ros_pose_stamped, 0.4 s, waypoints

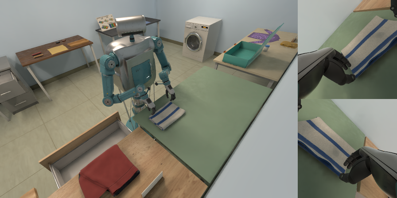R 338 -115 873, -6 0 -100, 100 -5 -6, 27, tips 15 26 124, 21 67 125, 4 68 125. L 344 114 873, -6 0 -100, -100 3 6, 26, tips 15 -26 124, 21 -67 125, 4 -68 125. Base. Camera 963 -638 1745, -58 47 -67, 68 73 -7
right_pose: {position: {x: 0.3381, y: -0.1146, z: 0.8727}, orientation: {x: -0.724, y: -0.689, z: 0.024, w: 0.021}}
right_gripper: {position: 0.0265}
right_thumb: {thumb_x: 0.0152, thumb_y: 0.0261, thumb_z: 0.1243}
right_index: {index_x: 0.0211, index_y: 0.0674, index_z: 0.1253}
right_middle: {middle_x: 0.0043, middle_y: 0.0678, middle_z: 0.1254}
left_pose: {position: {x: 0.3439, y: 0.1135, z: 0.8730}, orientation: {x: 0.695, y: -0.719, z: -0.023, w: 0.021}}
left_gripper: {position: 0.0264}
left_thumb: {thumb_x: 0.0151, thumb_y: -0.0261, thumb_z: 0.1241}
left_index: {index_x: 0.0209, index_y: -0.0674, index_z: 0.1253}
left_middle: {middle_x: 0.0042, middle_y: -0.0676, middle_z: 0.1253}
base: {forward: 0.0000, left: 0.0000, turn_left: 0.000}

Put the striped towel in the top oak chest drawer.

right_pose: {position: {x: 0.3416, y: -0.1145, z: 0.8827}, orientation: {x: -0.725, y: -0.688, z: 0.025, w: 0.023}}
right_gripper: {position: 0.0264}
right_thumb: {thumb_x: 0.0153, thumb_y: 0.0258, thumb_z: 0.1241}
right_index: {index_x: 0.0211, index_y: 0.0672, index_z: 0.1252}
right_middle: {middle_x: 0.0045, middle_y: 0.0674, middle_z: 0.1256}
left_pose: {position: {x: 0.3476, y: 0.1129, z: 0.8825}, orientation: {x: 0.695, y: -0.718, z: -0.027, w: 0.023}}
left_gripper: {position: 0.0265}
left_thumb: {thumb_x: 0.0150, thumb_y: -0.0260, thumb_z: 0.1241}
left_index: {index_x: 0.0207, index_y: -0.0677, index_z: 0.1253}
left_middle: {middle_x: 0.0041, middle_y: -0.0680, middle_z: 0.1255}
